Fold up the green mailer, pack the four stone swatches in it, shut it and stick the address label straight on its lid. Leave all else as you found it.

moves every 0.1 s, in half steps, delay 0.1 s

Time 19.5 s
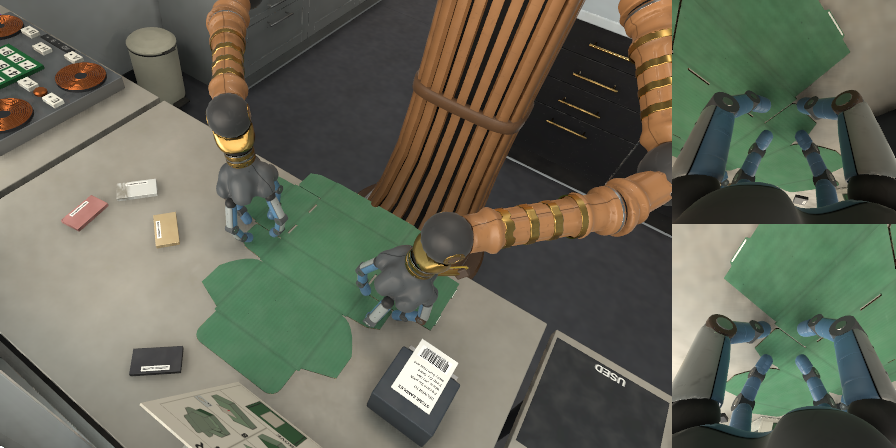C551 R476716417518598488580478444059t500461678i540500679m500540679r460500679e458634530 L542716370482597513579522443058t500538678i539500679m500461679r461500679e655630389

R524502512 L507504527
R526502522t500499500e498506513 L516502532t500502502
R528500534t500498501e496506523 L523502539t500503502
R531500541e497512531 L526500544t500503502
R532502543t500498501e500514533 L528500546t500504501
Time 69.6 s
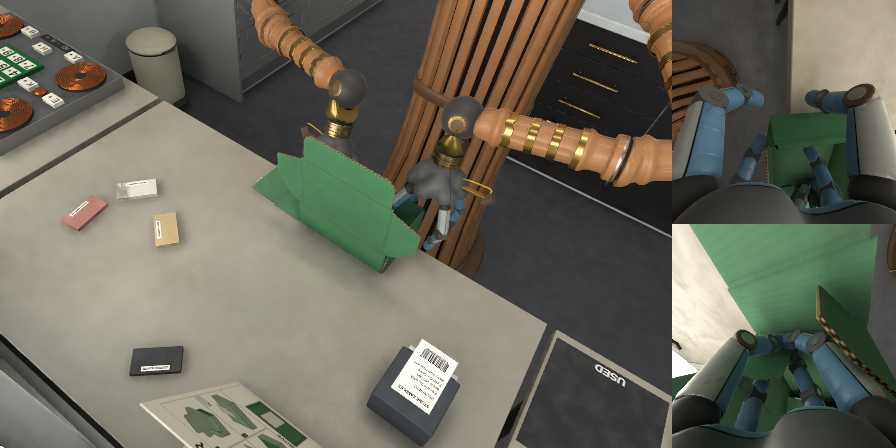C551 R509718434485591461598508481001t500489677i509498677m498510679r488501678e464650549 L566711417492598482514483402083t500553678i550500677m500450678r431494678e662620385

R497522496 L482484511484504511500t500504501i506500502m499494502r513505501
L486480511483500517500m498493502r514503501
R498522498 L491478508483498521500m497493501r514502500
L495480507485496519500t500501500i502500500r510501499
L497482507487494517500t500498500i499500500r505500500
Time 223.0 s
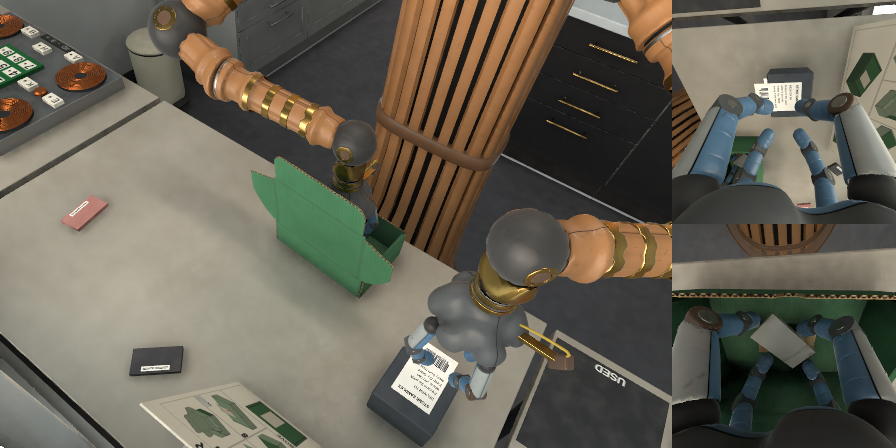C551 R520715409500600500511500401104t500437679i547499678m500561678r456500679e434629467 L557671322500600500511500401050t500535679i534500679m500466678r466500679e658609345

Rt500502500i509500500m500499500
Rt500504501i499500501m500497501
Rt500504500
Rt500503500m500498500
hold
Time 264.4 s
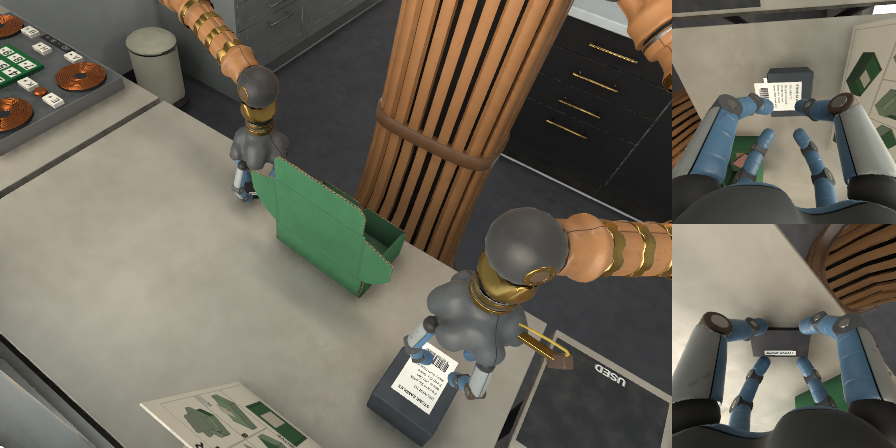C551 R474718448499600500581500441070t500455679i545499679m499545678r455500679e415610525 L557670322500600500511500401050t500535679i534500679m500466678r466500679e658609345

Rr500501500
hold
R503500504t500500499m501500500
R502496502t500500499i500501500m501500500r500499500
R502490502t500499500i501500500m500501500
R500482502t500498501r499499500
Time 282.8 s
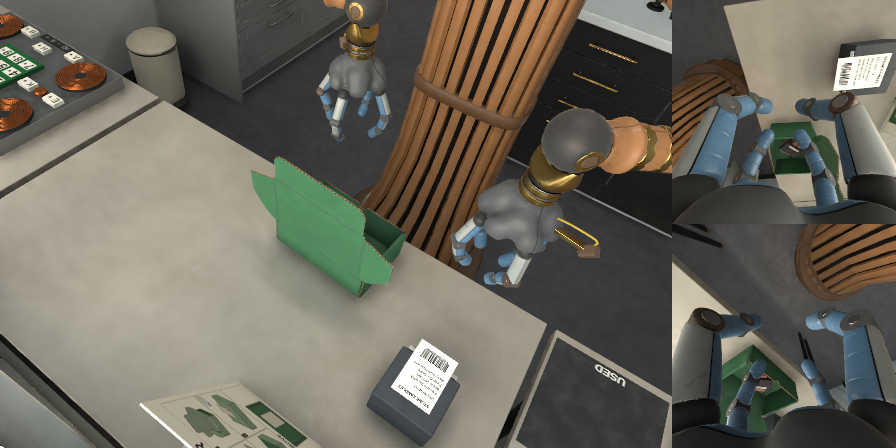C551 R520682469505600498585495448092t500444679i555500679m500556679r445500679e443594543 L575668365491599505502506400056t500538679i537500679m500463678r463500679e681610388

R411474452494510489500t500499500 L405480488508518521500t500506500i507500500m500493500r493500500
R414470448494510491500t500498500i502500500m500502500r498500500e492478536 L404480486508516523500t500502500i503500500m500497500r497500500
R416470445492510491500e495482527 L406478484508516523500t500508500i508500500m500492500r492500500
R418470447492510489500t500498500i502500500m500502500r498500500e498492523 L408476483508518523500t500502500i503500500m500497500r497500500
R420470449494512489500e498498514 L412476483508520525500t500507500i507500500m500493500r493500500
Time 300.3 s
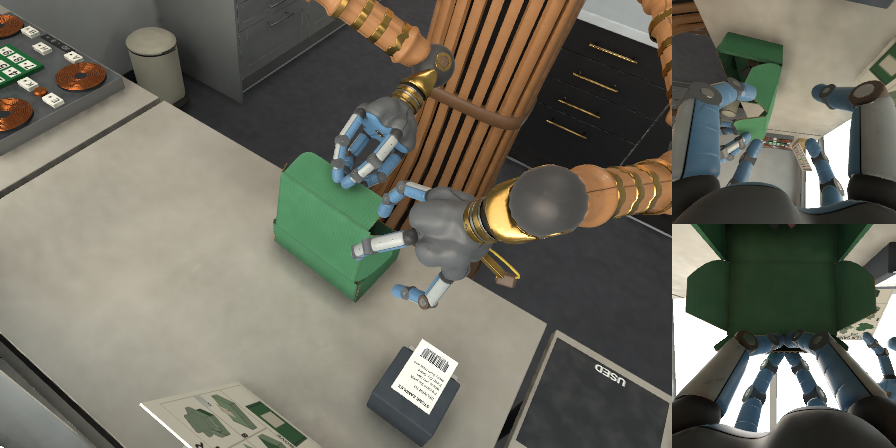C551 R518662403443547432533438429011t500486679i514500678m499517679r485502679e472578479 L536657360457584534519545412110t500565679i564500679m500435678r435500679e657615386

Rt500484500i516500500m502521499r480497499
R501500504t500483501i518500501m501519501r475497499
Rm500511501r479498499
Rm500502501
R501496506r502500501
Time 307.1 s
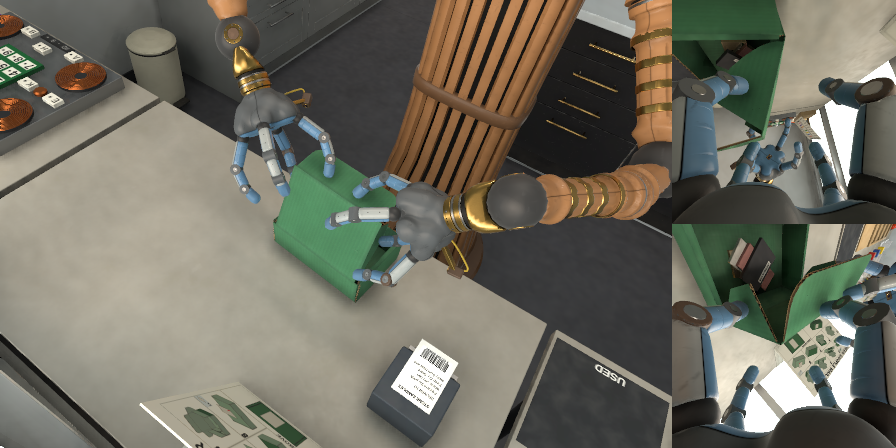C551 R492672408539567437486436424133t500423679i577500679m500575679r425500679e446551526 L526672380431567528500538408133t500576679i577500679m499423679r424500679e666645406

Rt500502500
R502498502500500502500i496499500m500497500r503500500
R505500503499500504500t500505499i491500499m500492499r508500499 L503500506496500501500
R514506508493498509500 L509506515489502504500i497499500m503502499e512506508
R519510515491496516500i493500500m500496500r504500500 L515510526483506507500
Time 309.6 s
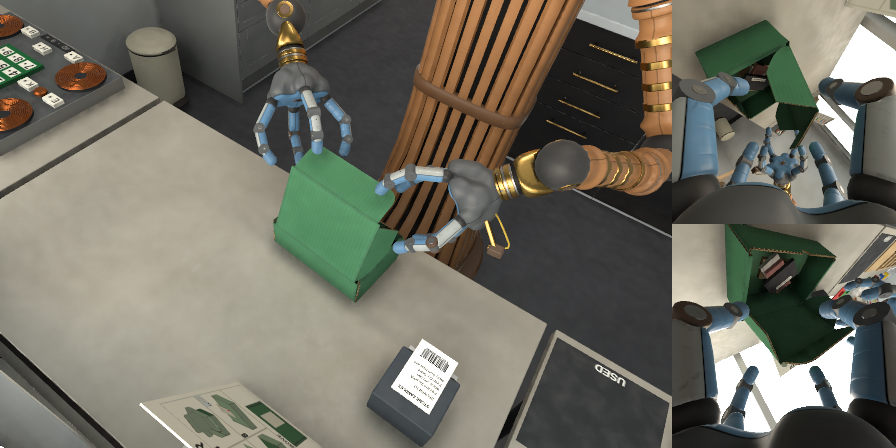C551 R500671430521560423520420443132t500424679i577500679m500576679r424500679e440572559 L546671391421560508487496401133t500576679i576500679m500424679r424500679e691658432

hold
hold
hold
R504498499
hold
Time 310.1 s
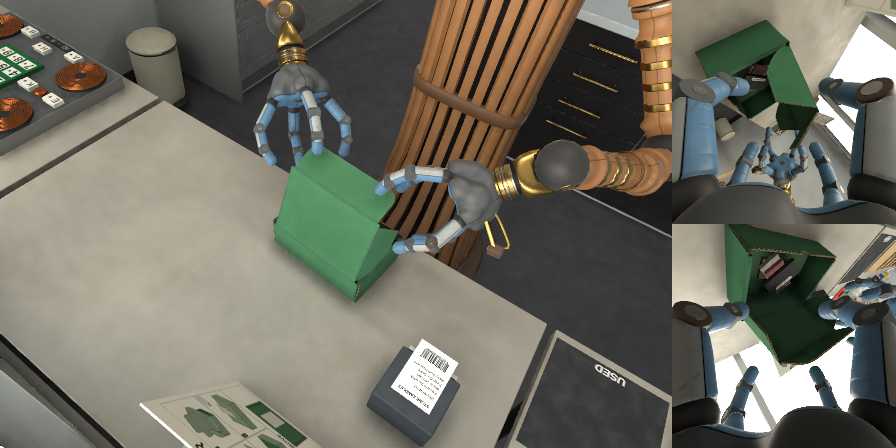C551 R500671430521560423520420443132t500424679i576500679m500576679r424500679e440572558 L546671391421560508487496401133t500576679i576500679m500424679r424500679e691658432

hold
L502498502
hold
R492490501501502492500 L510496488508498501500
R478478500504506477500t500501500i499500500 L521494468524494500500m500501500
R473468498506508466500 L524498451533492500500
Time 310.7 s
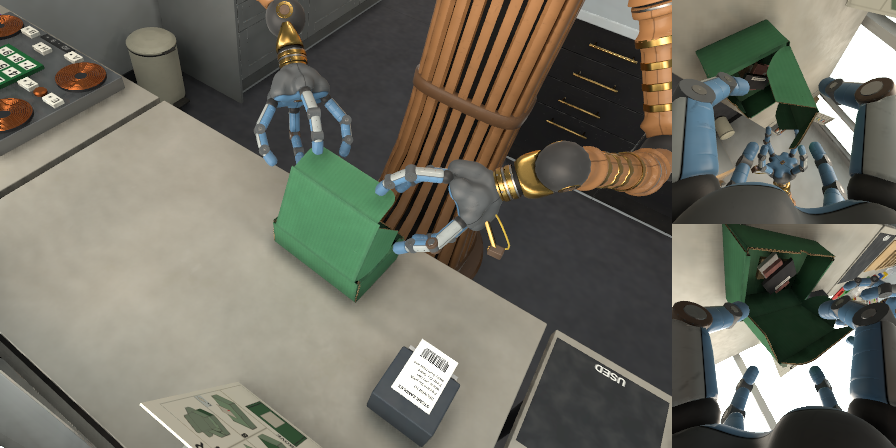C551 R499670429523560423516420442132t500424679i576500679m500576679r424500679e440570560 L547671389421560510488501401133t500576679i576500679m500424679r424500679e691657430

R477462496504508465500 L519500444535490502500
R479466494504508465500 L509502444535490500500e483480462
R476472492504508465500m500499500r501500500 L501500447535492500500i499500500r501500500e478476457
R467484487504508465500 L490496451535492500500t500499500e470478456
R453500484504508465500 L478492457535490500500e462480458
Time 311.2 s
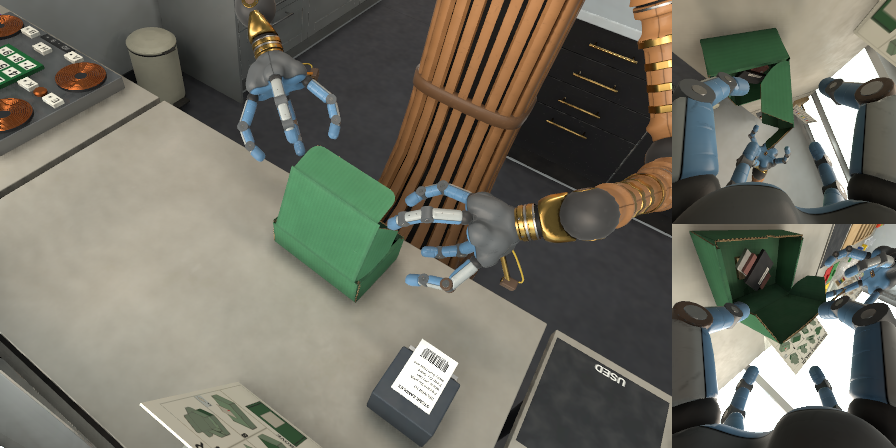C551 R492662427536554424483423438131t500425679i575500679m500576679r424500679e440565563 L549671374419554523497535406132t500576679i575500679m500424679r425500679e686652421

R444516479505508469500 L466488467531490501500e458482458
R443528473506506475500 L456488479526492500500
R462530468506504485500 L455494496515496495500
R490526465508502499500 L457502507503498491500
R514522465509500507500 L463508519494500491500
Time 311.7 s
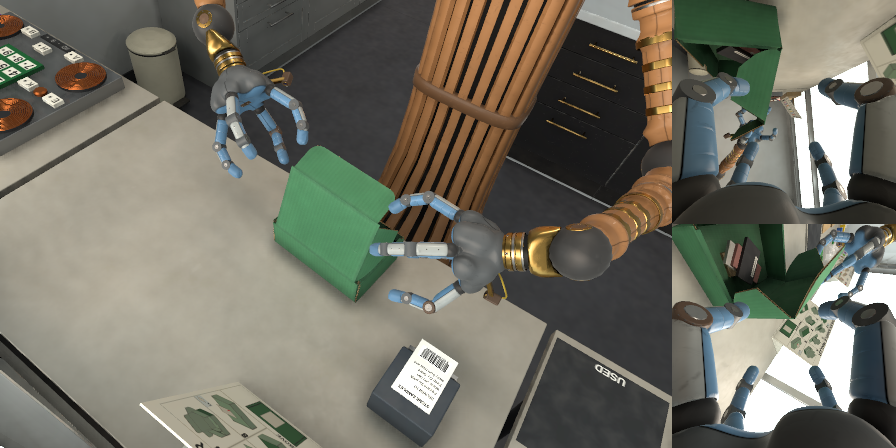C551 R479668419544549425463433435131t500425679i575500679m500575679r425500679e440568553 L538669368419550531503556417131t500575679i575500679m500424679r425500679e676647411

R529518467510500509500 L468512528492500491500
R536514472508500509500 L473514531494498491500e484492489
R537510479507502507500 L477510532495496493500e489496494
R535508490503502508500 L485508533493498497500e494504503
R533506500498500511500 L493506532490502504500
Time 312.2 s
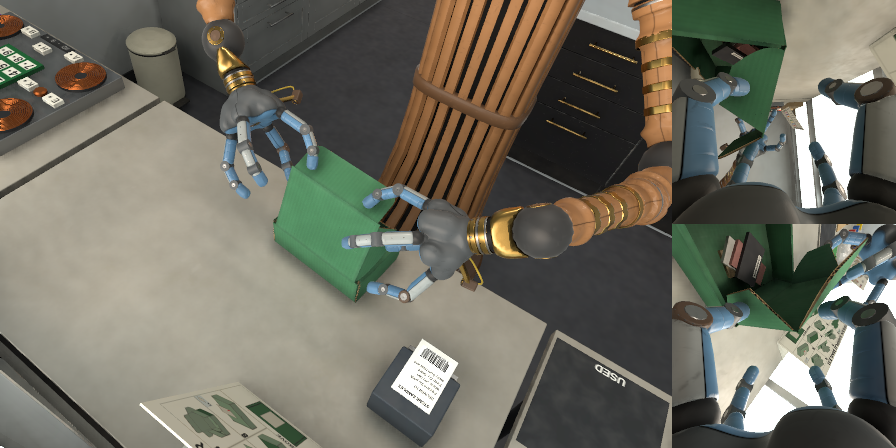C551 R487673412540557429467436430131t500425679i575500679m500575679r425500679e441566541 L530673375423558527508551414131t500575679i575500679m500424679r425500679e674646410

R530506509492496512500 L503508532487504508500
R527510516486494515500t500501500 L512508532482506511500
R525512518483492517500 L515510530480508512500
R522512521483492519500 L515512526480508514500
R520512521483494517500 L514514522480508514500
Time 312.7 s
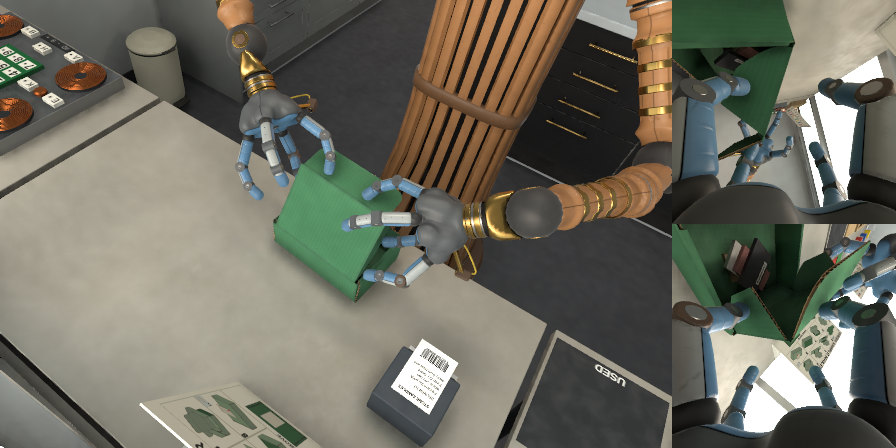C551 R494675414536555425481425436131t500425679i575500679m500575679r425500679e440579550 L532675383420555522500537407131t500575679i575501679m499424679r425500679e679654420

R519514519483494517500 L514514522482506513500i500499501m501501500
R517512515486494515500i499499500 L511514518486506511500e512520532
R513510514490496510500 L509510515488504510500e510512521
R508506511493498505500 L508506509493502505500e504508513
L505504505498502502500e497504505
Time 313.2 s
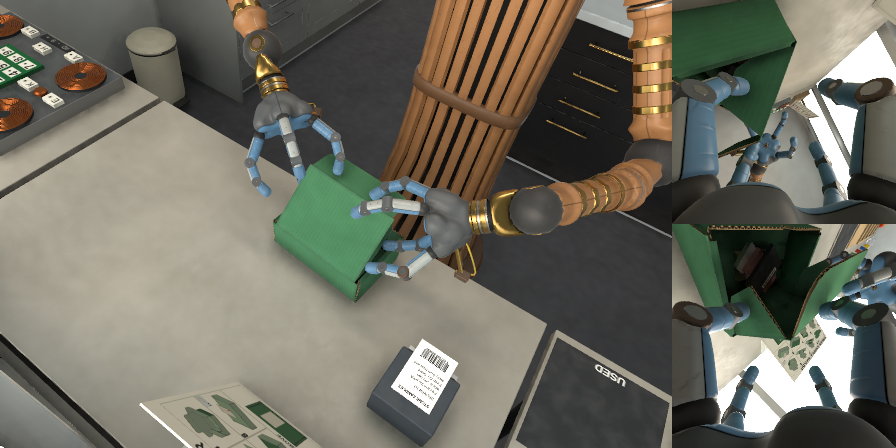C551 R497679419533550420494416446130t500425679i575500679m500575679r425500679e442592560 L534679387415549519491522403131t500575679i576500679m500425679r425500679e682659429

Li499499500
R502500500500500500500 L500500500500500500500m501501500
Rt500501501 Li499499499
Lm502502499
L502498502i498500499
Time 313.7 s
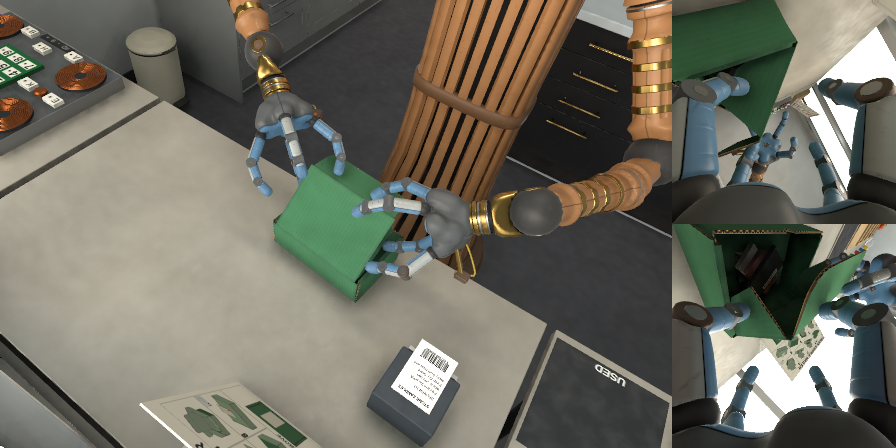C551 R498679419533549420495416446130t500425679i575500679m500575679r425500679e442592561 L534679387415549519491522403131t500575679i576500679m499424679r425500679e682659429

R502496500507502505500 L514492500
R502492500516502509500 L532482495500500498500t500499500i498500500m501502500r501500500
R502490500522502512500 L529476489501502492500m499500501
R504492497525502514500t500500499 L513476483499504484500i498500501m499501501
R504494497525504514500t500499499 L492480477500504476500t500498500i496500500m499504500r504500500
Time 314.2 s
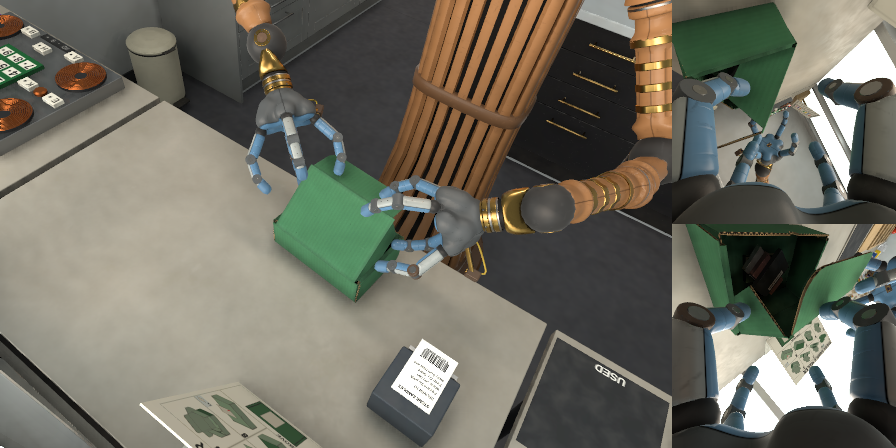C551 R497678419529561426499423436130t500426680i576501679m500575679r425500679e440572546 L539675386418553520491523403129t500575679i574500678m500426679r425500679e685655424

R502498500527504514500i498498500 L474478468503506469500t500499500i499500500m500501500r501500500
R502502502527502516500i498497501e538378380 L463480464502506465500t500498500i497500500m500503500r503500500
R500504502527502518500 L461482460500506465500t500499500i500500501m500500501r501500500
R503508504527504518500 L459490460500506465500i501500500m500499500e411406410
R503510504527504518500i494498500 L455498461500506465500t500499500i500501500m500501500r501500500e397406422
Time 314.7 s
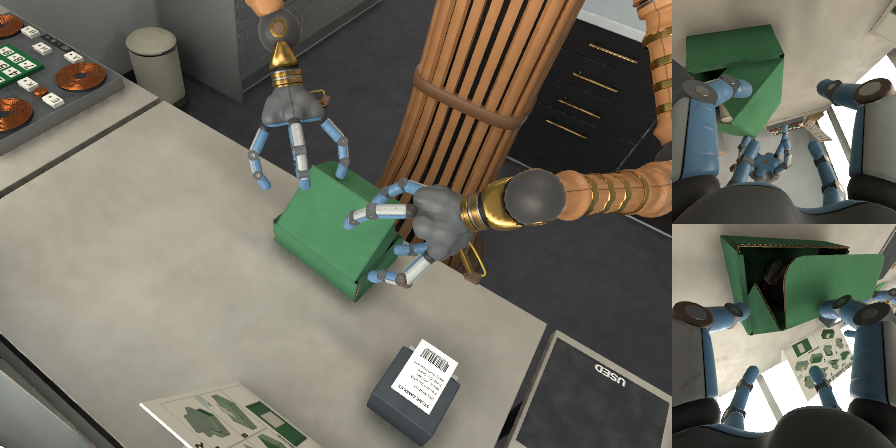C551 R498679420518580442506441420131t500425679i579499679m500575679r425500679e450543518 L531672376439575525493527404125t500573679i571500679m500429679r428500679e668632396

R500514502527504518500i493499500e587418378 L443512463500506465500t500498500i496500500m500504500r504500500
R498516500527506518500i491499500e592436385 L432528469500506467500t500499500i499500500m500501500r501500500
R498522498525506518500i489500500e575466406 L426540480499504470500t500498500i497500500m500503500r503500500
R500528500523504516500i489501500e551496428 L426550492498504474500t500499500i501500500m500499500r499500500
R503530506522502512500e537512443 L429556500498504478500e364460511
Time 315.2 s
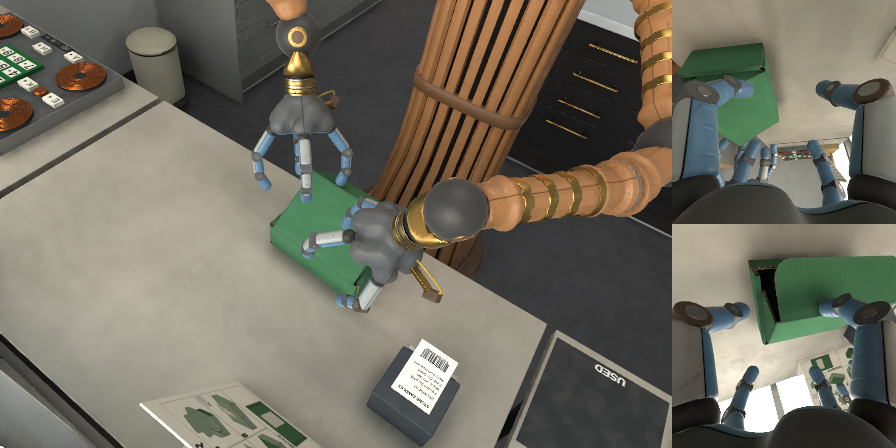C551 R498684420505592462510462408131t500425679i576498679m500575679r425500679e468530495 L515680367466589530496531405121t500571679i570500679m500431679r431500679e632614387

R507530507518502511500e528520453 L436560505497502480500i501500500r499500500e368470523
R509526507514502510500e520524462 L446556505495500485500t500499500m500500499e378486533
R507518507510502509500i497501500e510524476 L458548505496500489500m500501500e393494539
R503506504505502505500e499520492 L474534502497500492500m500501500e421494534
R498490500i498501501e489510508 L490516504
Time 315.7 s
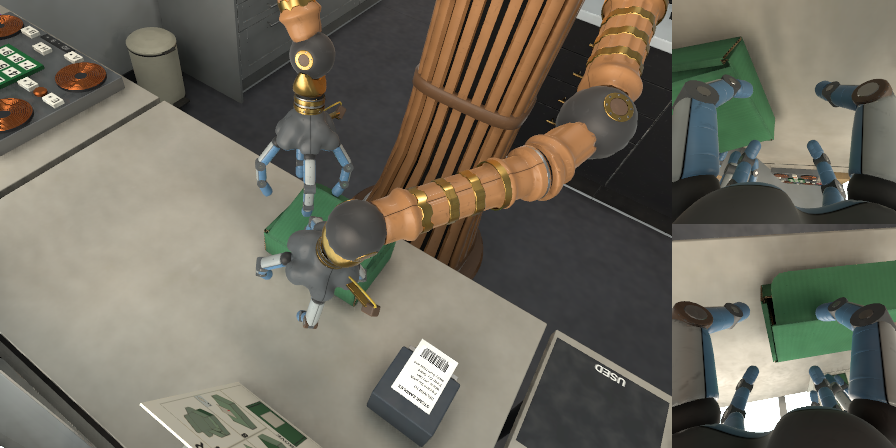C551 R499690422498597475511475404131t500425679i571500679m500575679r425500679e470535489 L499694367481593531499532405120t500570679i570500679m500431679r430500679e603609395

R493476495i499501501e481508519 L500504502
R493472493e478508524 Lm500499500
R490472491i499501500e479512522
R492474489e485508517
R494476487i499501500e488508512
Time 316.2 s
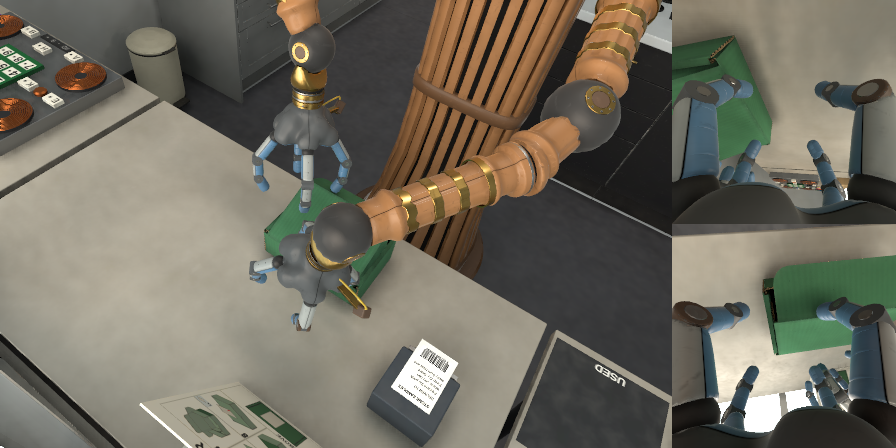C551 R497684420498597475511476404131t500425679i573499679m500575679r425500679e465535496 L499695367481594530499530405120t500570679i570500679m500430679r430500679e603609395

R492476487e488510512
R492478487i500502499e490510510
R492478489e490512510
R492478489e488514510
R492480491i501501500e488516510
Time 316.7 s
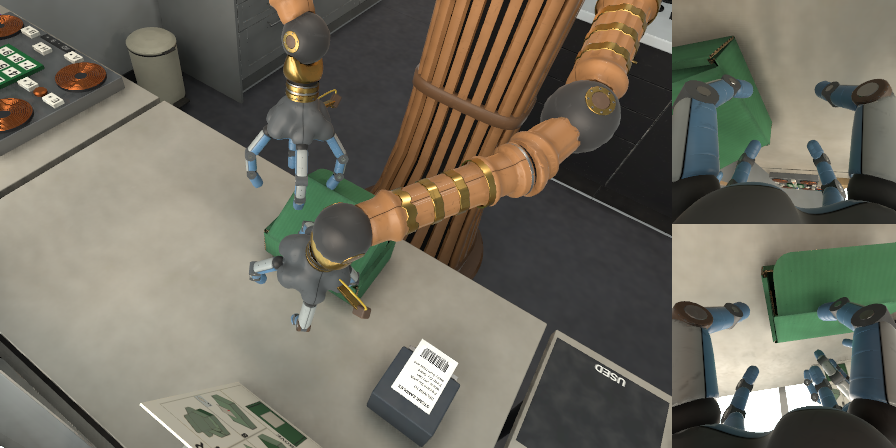C551 R494678416498597475511476404131t500425679i574501679m500575679r425500679e462535500 L499696367481594530499530405120t500570679i570500679m500430679r430500679e603610395

R490482490i501500500e488518510
R490482488e488518510
R491478485i501499500e486522511
R490476488e481526518
R497468492t500501500i500499500m500499500r501500500e477530522
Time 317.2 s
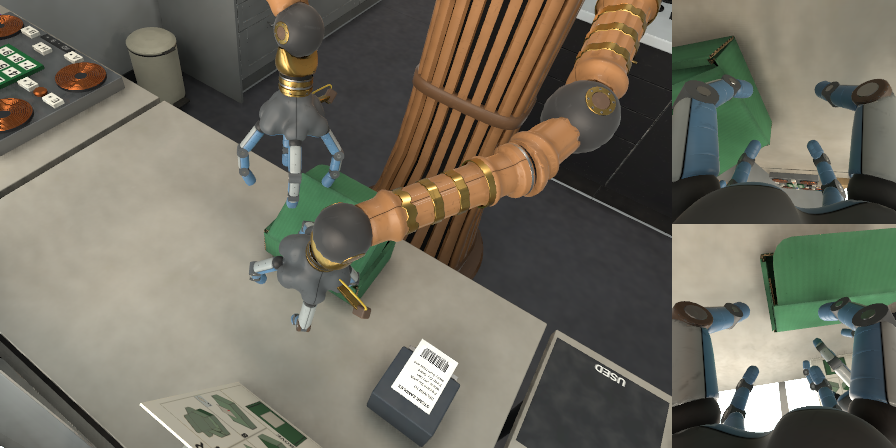C551 R491672412498597475511476404131t500425679i575501679m500575679r425500679e458539505 L499696367481594530499530405120t500570679i570500679m500430679r430500679e603610395

R508454497497502505500e476526528
R527444503493502509500t500505500i495500500m500495500r505500500e487512518
R555450515490502514500t500503500e500498502
R583458520487502520500t500509499i486500499m500487499r513500499e507504483
R600472525486504523500t500503500i497500500m500497500r503500500e519506458
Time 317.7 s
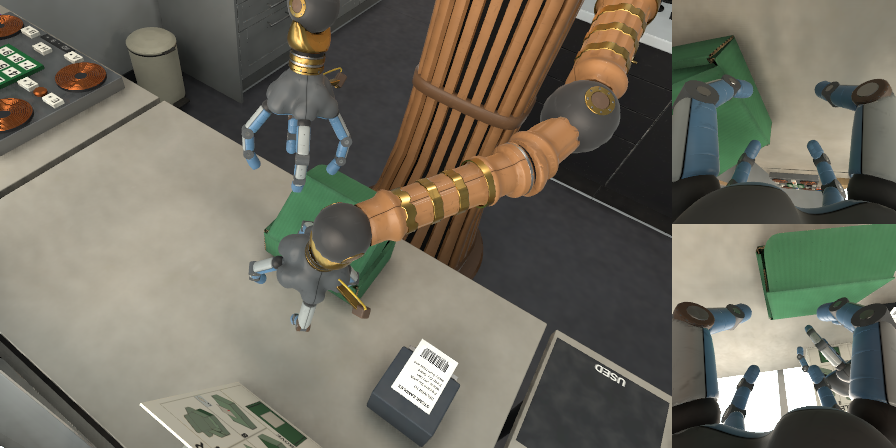C551 R497660413490595470512471405123t500429679i571500679m500571679r429500679e456540509 L498696367482594530499530405120t500570679i570500679m500430679r430500679e603610395

R610486526484504523500t500505500i495500500m500495500r505500500e537506431
R614502525486504523500t500505501i496500501m500495501r505500501e550518410
R612512525486504523500t500510500m500495500r505500500e563532396
R606514524486502523500t500505500i495500500m500495500r505500500e575538392
R593512521489502518500t500505500i495500500m500495500r505500500e575540404
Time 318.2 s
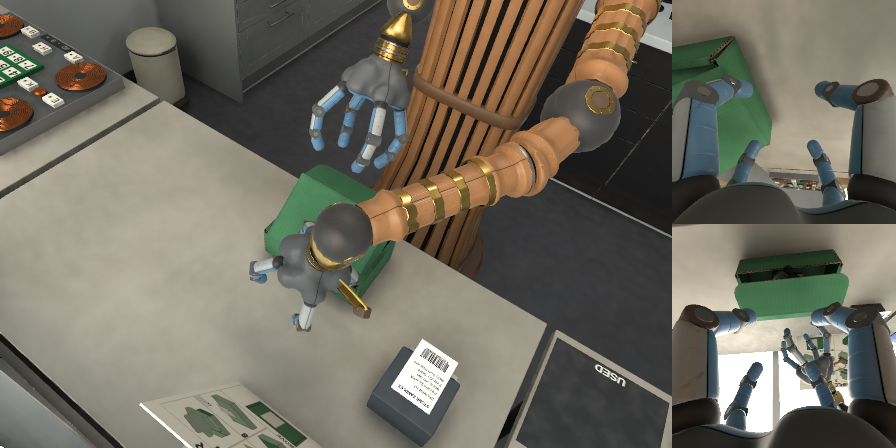C551 R526659420469585457516460410103t500440679i562500679m500562679r438500679e470545485 L499696367482594530499530405120t500570679i570500679m500430679r430500679e603609395

R574510516491502516500t500505500i495500500m500495500r505500500e568536421
R548508510494502511500i495500500m500495500r505500500e550526447
R521504506i496500499m500496499r504500499
Rt500507499i489500498m500489498r511500498
Rt500501500i499500500m500499500r501500500
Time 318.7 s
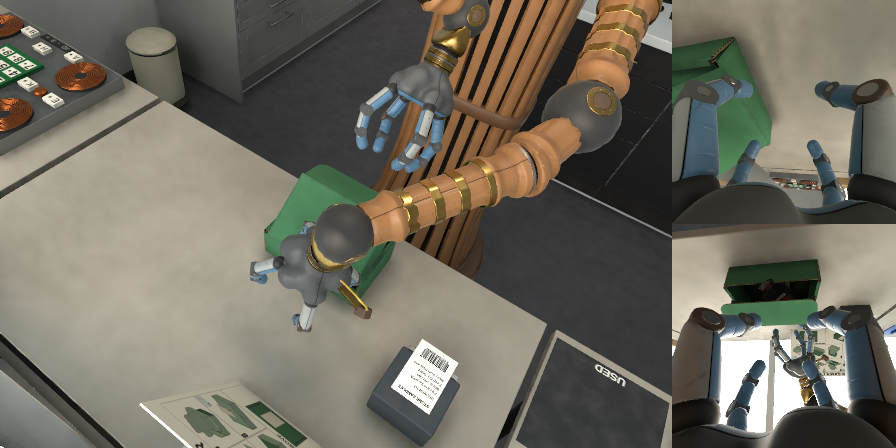C551 R539661422460579453518457412090t500445679i555500678m500555678r445500678e481550473 L499696367481594530499530405120t500570679i570500679m500430679r430500679e603609395

Rt500499500r499500501
L503498504
hold
R500500502 L505498503
hold
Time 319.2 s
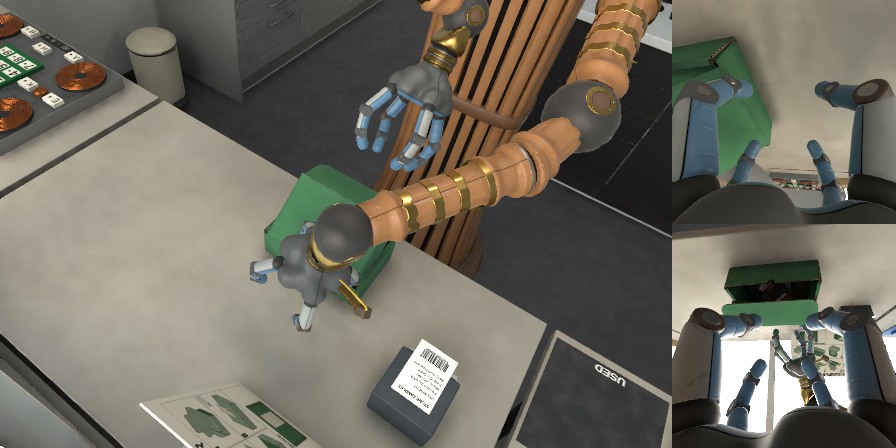C551 R539661422461579453519457412089t500446679i554500679m500554678r446500679e481550473 L499696367481594530499530405120t500570679i570500679m500430679r430500679e604610395

hold
R500498502
hold
R500502502498500500500 L503498504
R495528509489494508500 L506516499500494500500
R488554514479488518500e516556477 L509538492500488500500
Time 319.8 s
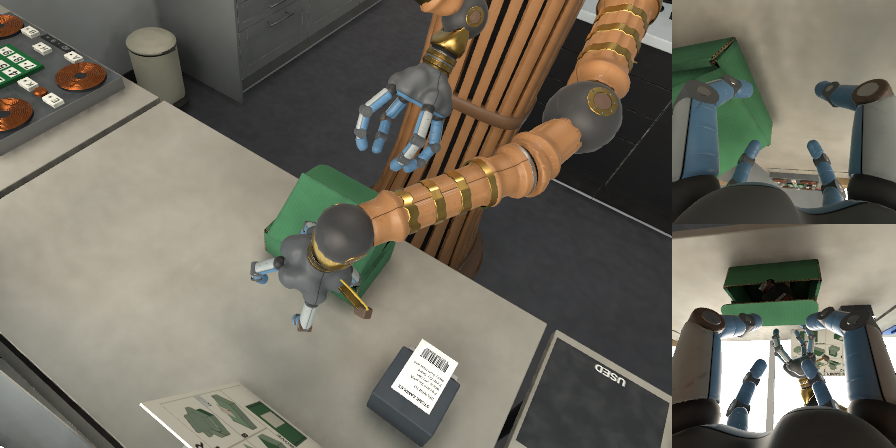C551 R539663422460576450521454414089t500446679i554500679m500555678r446500679e481553472 L499697367481594530501530405120t500570679i570500679m500430679r430500679e604610395

R486562513478488516500e520558476 L509546492500488500500
R489558508486490511500e511546484 L508540497500490500500
R485542496498494500500 L507534503
R483526487511498492500 L507530507498498500500
R481514483515500491500 L506522509
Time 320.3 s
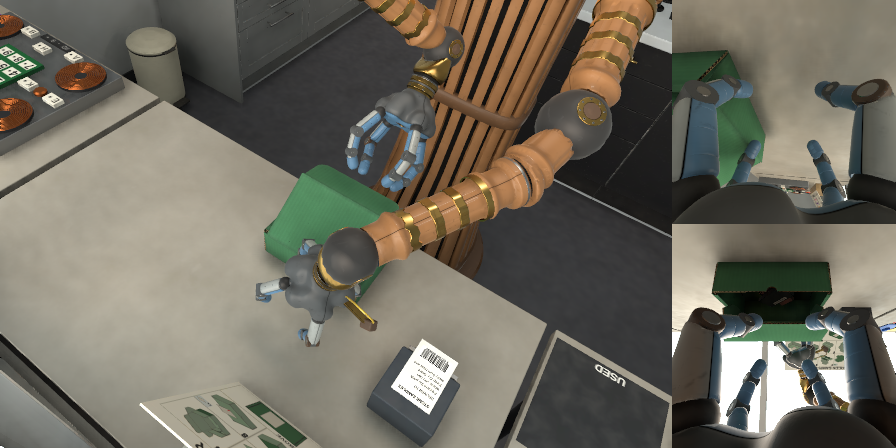C551 R534676421460570442530450419089t500445679i554500679m500555678r446500679e482562470 L501708366479593529508531405120t500570679i570500679m500430679r430500679e604616397

R485510484515498491500 L506518509
R490504488516498489500e477474522 L503510508
R492502491518500487500e477468522 Li499500500
R494500491518500485500e481474521 Lm503499500
R492500491518500485500
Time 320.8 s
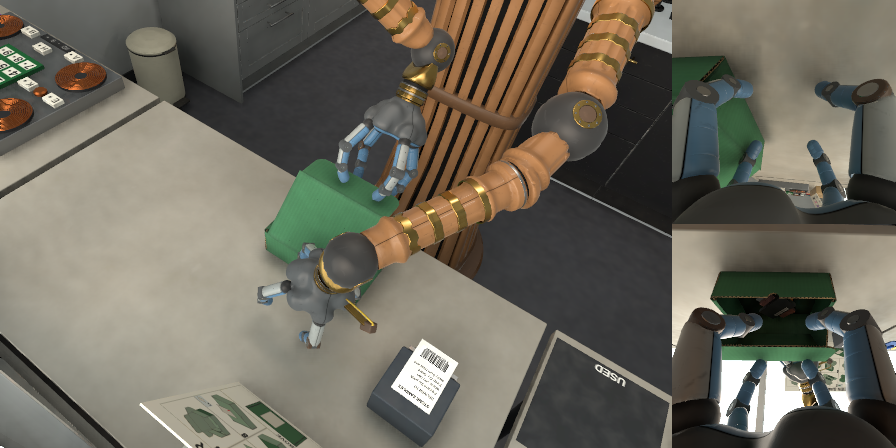C551 R532679417468582453526460412089t500445679i554500679m500555678r445500679e477556475 L501711366479593529508531405119t500570679i570500679m498431679r430500679e604617398

R490502490520500486500 Lm503498500
R492504491520500486500
R492504491516500487500 Lm504497501
R492502491511500492500
R495502495502500498500m500501501r499501501e502498500
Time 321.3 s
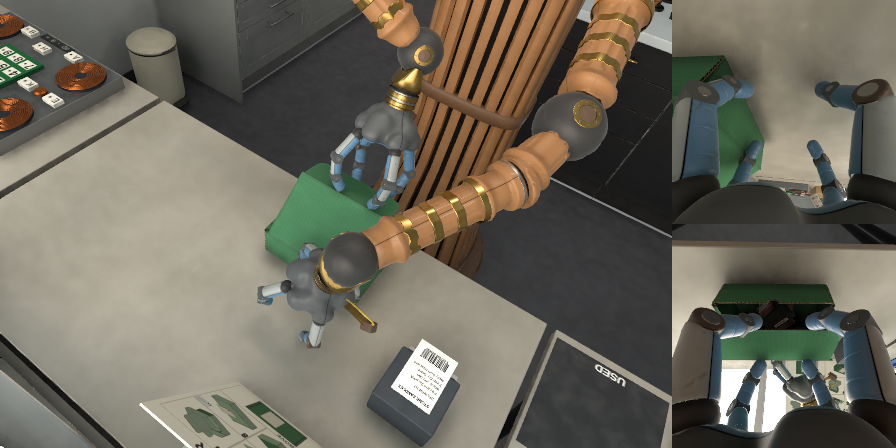C551 R530680415477592467522472407089t500445679i555500679m500554678r447499678e474552479 L501711366479593529508531405119t500570679i570500679m499431679r430500679e604617398

R498504498493500505500r498502501 Lm505497500
R498506500488500510500r497502501
R498506500482500511500 Li501499500
R498506502480500514500m499502501 Lm505496500
R498506502480500514500m499502501r498501501
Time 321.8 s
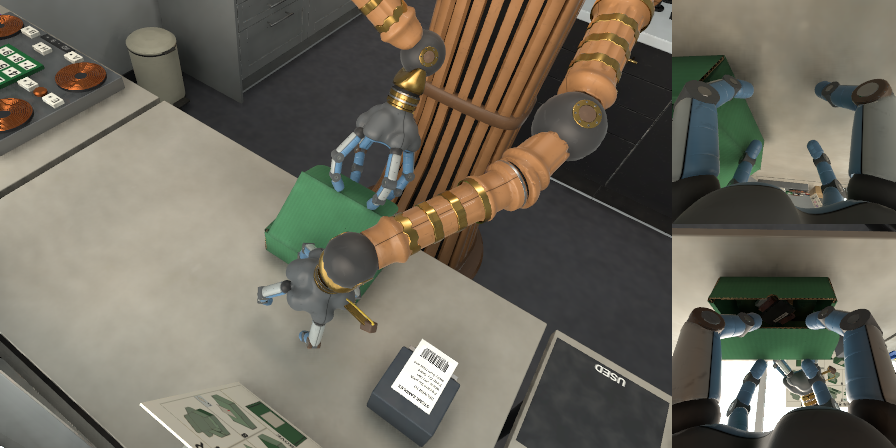C551 R530680415470585456524462411090t500445679i555500679m500555679r445501679e476556477 L501711366479593529508531405119t500570679i570500679m499431679r430500679e604617398

R500504502480500514500r498500501e517528481 Lm505496500
R502502502480500516500
R505500503480500514500r500499500e508546488 Lm504497499
R503500506482500513500m500499499r501499499e492560501
R498500502486500511500
